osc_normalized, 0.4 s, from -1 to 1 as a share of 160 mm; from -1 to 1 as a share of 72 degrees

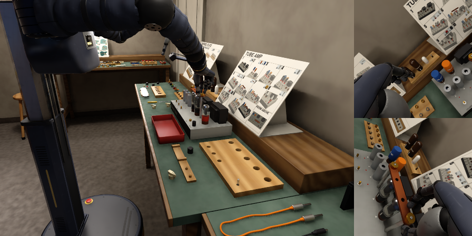R 564 33 178, 5 8 -100, 51 85 9, 31, tips 15 24 125, 24 70 126, 6 70 125, -10 40 67, -21 39 59. L 459 330 313, 0 0 -100, -100 0 0, 96, tips 15 12 123, 21 -106 124, 4 -106 125, -13 -107 122, -28 -104 102. Base. Camera 401 -915 450, 6 92 -38, 100 -6 0

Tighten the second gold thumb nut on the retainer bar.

[0.011, 0.000, 0.003, 0.003, -0.003, 0.223, 0.36, 0.000, 0.000, 0.000, 0.000, 0.000, 0.000, 0.000, 0.000, 0.000, 0.000, 0.000, 0.000, 0.000, 0.000, 0.000, 0.000, 0.000, 0.000, 0.000, 0.000, 0.000, -1.00, 0.000, 0.000, 0.000, 0.000, 0.000, 0.000, 0.000, 0.000, 0.000, 0.000, 0.000, 0.000, 0.000, 0.000, 0.000, 0.000, 0.000, 0.000]
